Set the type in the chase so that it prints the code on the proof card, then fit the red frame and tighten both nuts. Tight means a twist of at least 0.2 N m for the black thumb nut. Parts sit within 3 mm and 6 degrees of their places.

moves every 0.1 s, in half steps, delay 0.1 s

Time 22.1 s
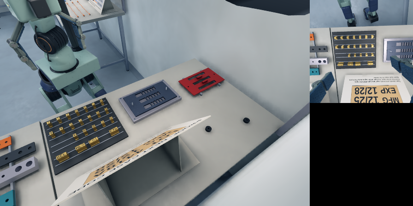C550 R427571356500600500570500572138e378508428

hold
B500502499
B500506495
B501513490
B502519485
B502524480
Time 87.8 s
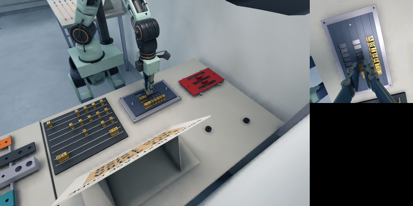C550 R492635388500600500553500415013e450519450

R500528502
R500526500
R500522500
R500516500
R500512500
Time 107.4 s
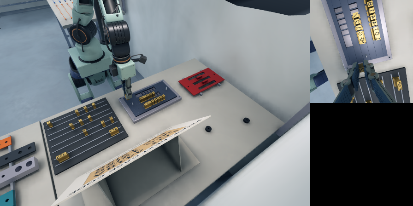C550 R468633379499600500554500416014e439515446

R601500548
R595502546
R583502541
R568504532e533516518
R548508523
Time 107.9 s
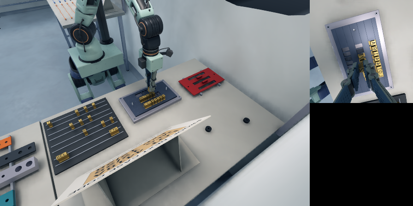C550 R496633392499600500554500416014e449518451

R531512514
R514508505
R504502502
R500498500500500498500
hold
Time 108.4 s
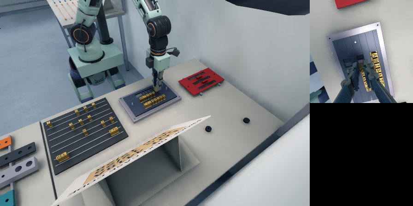C550 R502635395500600500554500416014e454521453

R500502500
R500510500
R498520502
R498526502
R500526500
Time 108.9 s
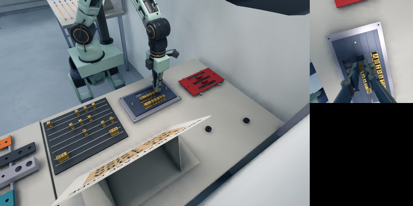C550 R502638395500600500554500416014e454521453

R500522500
R500518500
R500514500
R500510500
R500506500
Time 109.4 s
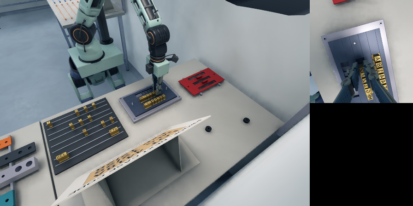C550 R502643395500600500554500416014e457523452

R500504500500500500514
hold
hold
hold
R500496500
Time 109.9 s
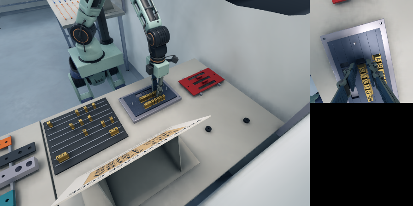C550 R502644395500600500554500416028e458524452

R498480498
R494464496
R481466485
R462476470
R439490452
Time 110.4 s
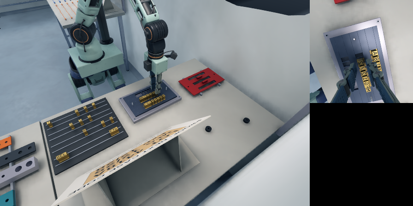C550 R500638394500600500554499416028e454521452

R422496439
R416500433
R414502431
R414502431
R411502429e494504464
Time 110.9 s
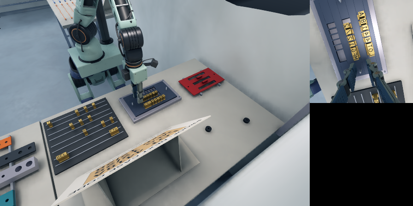C550 R477637376501600500554500416028e448519444

R412502431
R418504435
R428504442
R443506453
R458512469
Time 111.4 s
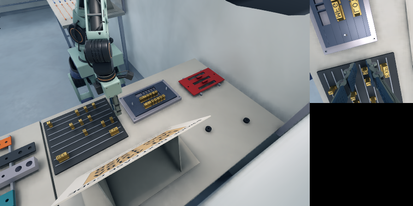C550 R455638359501600500554500416028e445520433

R475518482
R490512493
hold
hold
hold
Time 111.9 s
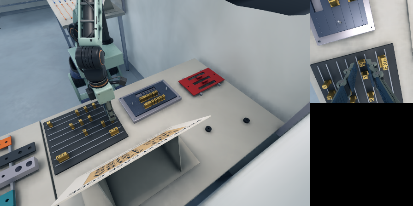C550 R451641356501600500554500416028e445522428

R504514500
R506526502
R504528502
R500522502
R500516502
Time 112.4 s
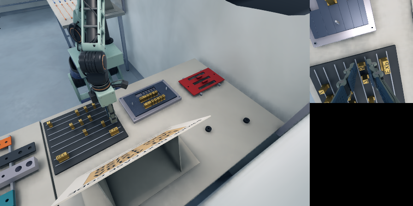C550 R451645356500600500554500416028e447523427

R500508500
R500502498
hold
hold
R500500500500500500484
hold
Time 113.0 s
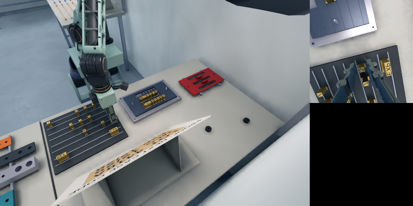C550 R451647356500600500554500416028e448524426

hold
hold
R500496500500500500497
R500476500
R502454502
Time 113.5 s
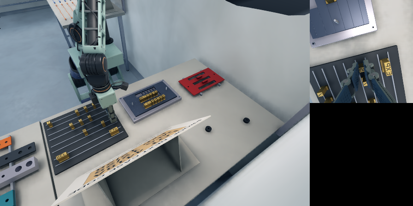C550 R451646356500600500554500416014e448524426

R510446507
R521450515
R540464532
R559476546
R574488558
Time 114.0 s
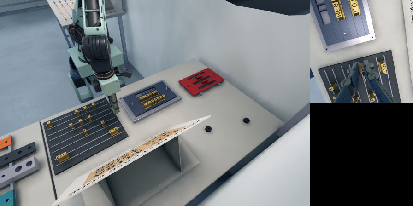C550 R458634361501600500554499416014e444519434

R582496563
R584498565e516500539
R584500565
R586500567
R584500565
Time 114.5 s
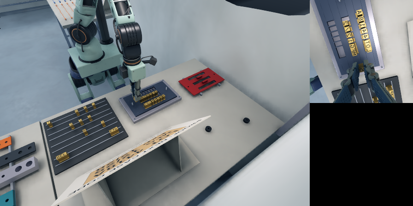C550 R480633378500600500554500416014e446518445

R580500563
R576502559
R567502554
R555504543
R538508530
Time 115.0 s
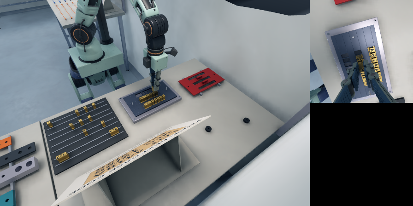C550 R499633392499600500554500416014e452520452

R525510518
R513506509
hold
hold
hold
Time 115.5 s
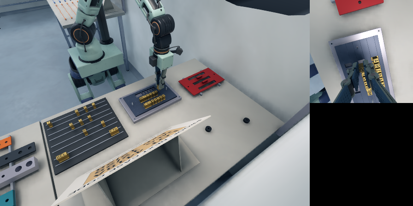C550 R505635397500600500554500416014e455521454

hold
R498512500
R496524500
R498530500
R500526500
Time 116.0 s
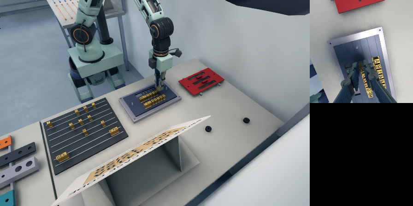C550 R505638397500600500554500416014e455522453

R500522500
R500516500
R500514500
R500512500
R500508500
